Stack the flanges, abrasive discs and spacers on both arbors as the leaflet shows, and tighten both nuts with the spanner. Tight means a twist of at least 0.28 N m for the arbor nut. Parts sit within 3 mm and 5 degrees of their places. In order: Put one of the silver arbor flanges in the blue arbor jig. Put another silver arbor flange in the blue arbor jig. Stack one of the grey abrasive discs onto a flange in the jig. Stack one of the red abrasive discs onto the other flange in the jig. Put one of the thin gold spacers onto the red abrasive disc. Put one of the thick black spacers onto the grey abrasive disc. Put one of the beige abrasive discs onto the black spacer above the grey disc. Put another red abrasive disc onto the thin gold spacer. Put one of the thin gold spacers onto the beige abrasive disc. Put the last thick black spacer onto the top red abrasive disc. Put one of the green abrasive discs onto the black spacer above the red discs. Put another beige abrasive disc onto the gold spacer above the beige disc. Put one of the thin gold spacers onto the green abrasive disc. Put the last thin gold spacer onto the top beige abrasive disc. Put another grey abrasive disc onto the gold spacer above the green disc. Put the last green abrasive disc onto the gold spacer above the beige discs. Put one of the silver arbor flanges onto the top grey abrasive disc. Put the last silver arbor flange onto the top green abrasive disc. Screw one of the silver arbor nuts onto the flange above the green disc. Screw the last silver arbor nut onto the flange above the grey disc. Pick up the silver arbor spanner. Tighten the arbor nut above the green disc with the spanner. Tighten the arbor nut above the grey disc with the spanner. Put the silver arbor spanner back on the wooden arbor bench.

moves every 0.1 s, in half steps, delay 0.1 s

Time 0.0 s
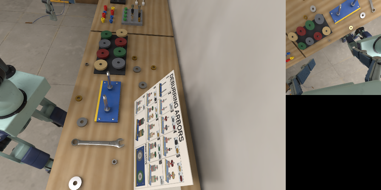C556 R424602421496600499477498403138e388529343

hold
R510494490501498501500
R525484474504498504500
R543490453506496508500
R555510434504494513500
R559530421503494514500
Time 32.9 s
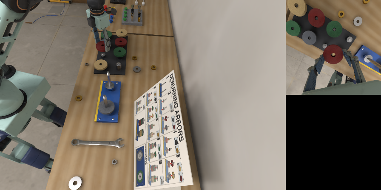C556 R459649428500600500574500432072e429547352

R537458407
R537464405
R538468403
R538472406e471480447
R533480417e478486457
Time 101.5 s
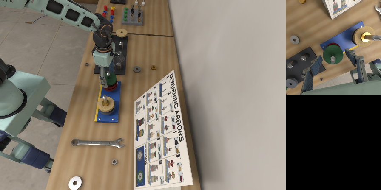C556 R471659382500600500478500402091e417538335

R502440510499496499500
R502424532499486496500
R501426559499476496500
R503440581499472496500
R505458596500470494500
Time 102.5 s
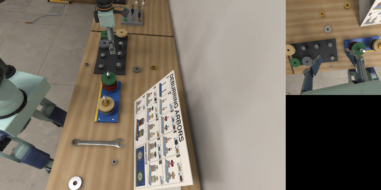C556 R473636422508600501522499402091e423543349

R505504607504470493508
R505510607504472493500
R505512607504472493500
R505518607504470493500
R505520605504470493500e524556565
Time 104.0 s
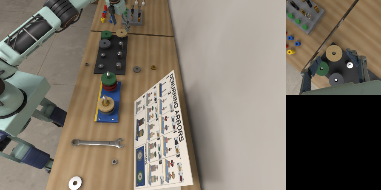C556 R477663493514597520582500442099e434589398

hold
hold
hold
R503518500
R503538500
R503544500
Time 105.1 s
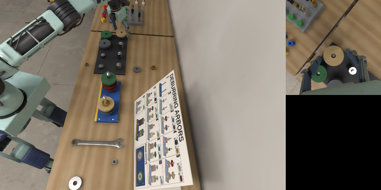C556 R478672493514597520582500443099e435592398

R500500500
hold
hold
hold
hold
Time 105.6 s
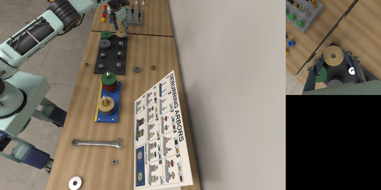C556 R478672493514597520582500443074e435592398

hold
hold
R500468500
R500436492500498500500
R498422465501494501500e516440452
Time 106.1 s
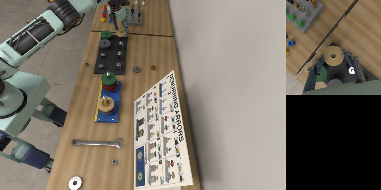C556 R478667493514597520582500443074e434589397

R499430432501490501500e531418419
R500442408500488500500e529412400
R497454397499488501500e521418398
R497466394497488503500
R497472391497488503500
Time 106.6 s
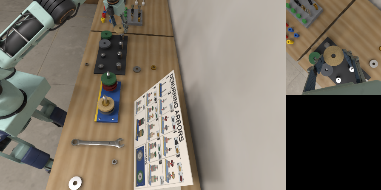C556 R477651469513597522588499452074e440566372

R497478391499488501500
R497480391499488501500
R495480390499488501500e490458404
R497482388499488501500e487464404
R498484390497488503500e479466410
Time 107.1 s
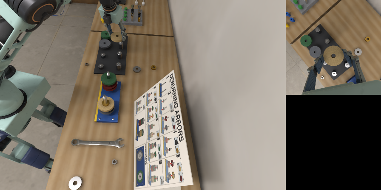C556 R475645442511597523592499461074e436552345

R497486391499488504500
R497486391499488501500
R498486387499486501500
R498488390499486501500
R498490390499488501500e463490417
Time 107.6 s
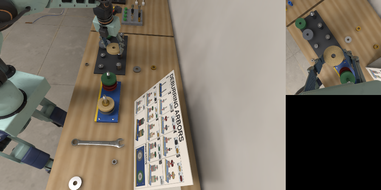C556 R474641412508597524596499472074e425544322

R497490388499488501500
R499490388499488501500
R498492390499488501500
R498492390499488501500
R498492390499488501500e460516423
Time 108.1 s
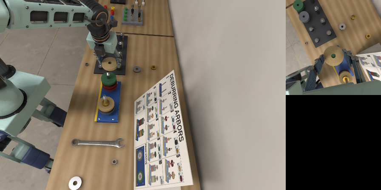C556 R473639382505597525599499483074e412543301

R497492391499488501500
R498494407499490501500
R499496429499494501500
R501498462
R501500487
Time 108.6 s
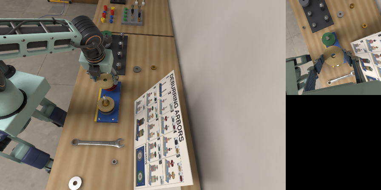C556 R472637358502597525600500491074e404547287

hold
R500500500
hold
hold
hold
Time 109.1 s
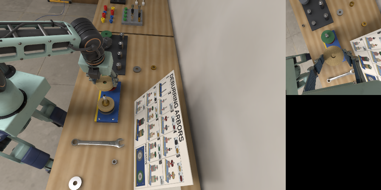C556 R472637357502597524600500491074e404547288

R501502476
R501506453
R499516449
R498528462
R500536480
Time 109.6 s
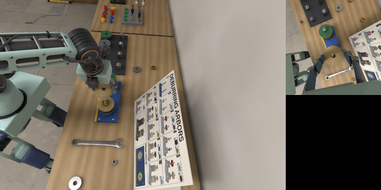C556 R472641348502597525600500491074e401550282

R500536494
R500538500
R500540500
R500548500
R500556500
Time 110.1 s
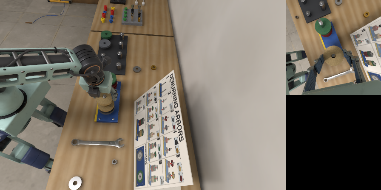C556 R472652348502597525600500491074e405552282

R500548497
R500528497
R500512497
hold
hold
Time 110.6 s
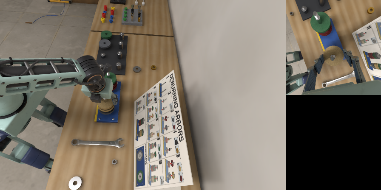C556 R472659348502597525600500491074e408553282

R500502497500500500518
hold
hold
hold
hold
hold
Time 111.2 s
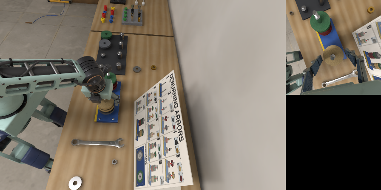C556 R472659347502597525600500491092e408553281

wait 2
R500470500500502500500e489496497
R506440503499506501500
R526432517497522500500
R552442536496538501500
R572466555496544501500
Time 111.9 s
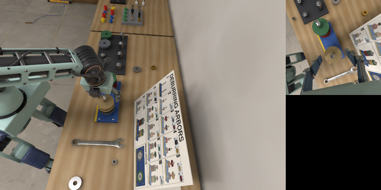C556 R476648350505597523598500480092e406548288

R583490566496546501500
R586504569499548501500
R585508571499548499500e573512571
R572508581499548499500
R561510592497546500466
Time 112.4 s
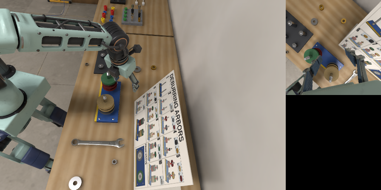C556 R498646367511598516579501439092e426548309

R557514597497538500500
R560520591499532499500
R571532571500528500500
R582544551499528501500
R591554518499532501500e566576553
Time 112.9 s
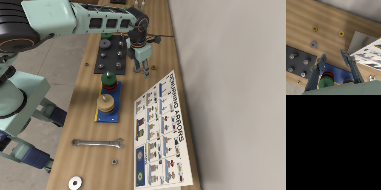C556 R516651390513599510555501417058e444560330

R592560497497538503500e560582544
R587570482496550507500
R577580480496556510500
R553578482496546510500
R531566482497534509500
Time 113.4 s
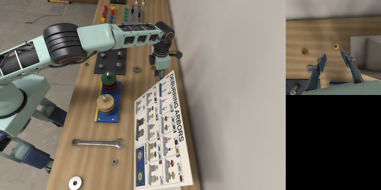C556 R538669389507600502516501401058e459586344

R514540488497518503500
R506514494499506499500
hold
hold
hold
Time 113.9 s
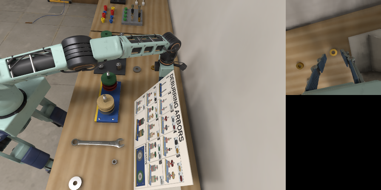C556 R541676387505600500504500400058e461591346

hold
R500518500
R499536501
R499542501
R500532500
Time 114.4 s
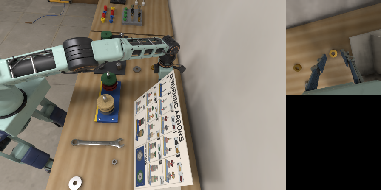C556 R541681387505600500504500400058e461593346

R500518500
R500506500
hold
R501500499500500500464
hold
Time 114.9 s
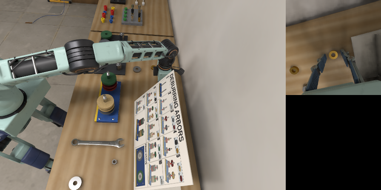C556 R541684387505600500504500400057e462594347

hold
hold
hold
hold
hold
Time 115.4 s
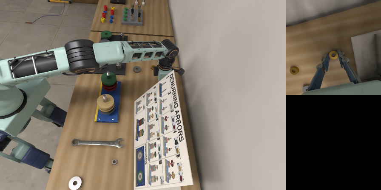C556 R541684387505600500504500400032e462594347

hold
hold
hold
R497468503
R493436504
R480410509500502500500
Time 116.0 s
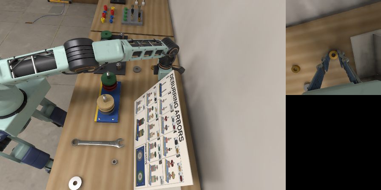C556 R540677387505600500504500400032e461590346

R465406508e476434479
R448408502
R432418496501498501500
R421426493
R415434490
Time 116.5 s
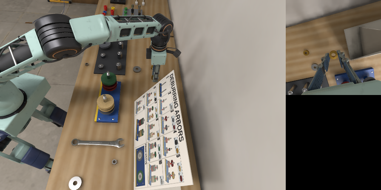C556 R525654387506600500504500400032e450567338

R411444489
R405448486
R402454486
R399460489e426438476
R399468489
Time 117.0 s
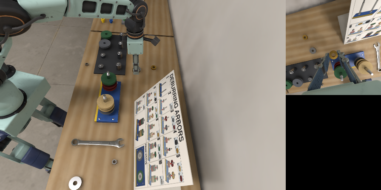C556 R499640384506600500504500400032e429546330

R398474488
R412486490
R433498494
R466504498
R490502499
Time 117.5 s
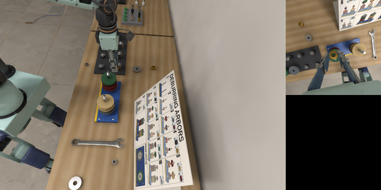C556 R479637382505600500504500400032e412536330

hold
hold
hold
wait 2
R482502499
R465506499
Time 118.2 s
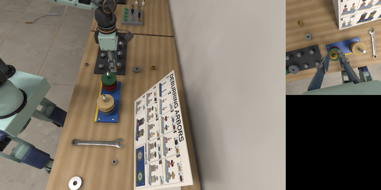C556 R478638382505600500504500400032e411535330

R462514499
R472524500
R486532500
R496534501
R499536501
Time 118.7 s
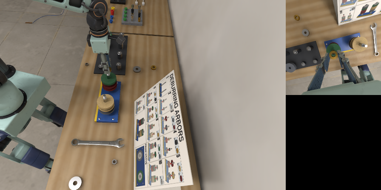C556 R471644382505600500504500400032e409534331

R500534500
R500538500
R500540500e527514492
R499534501e523512494
R500520500
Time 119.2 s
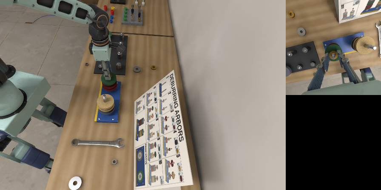C556 R471654382505600500504500400032e415537330

R497508500
hold
hold
R499500501501500501518
hold
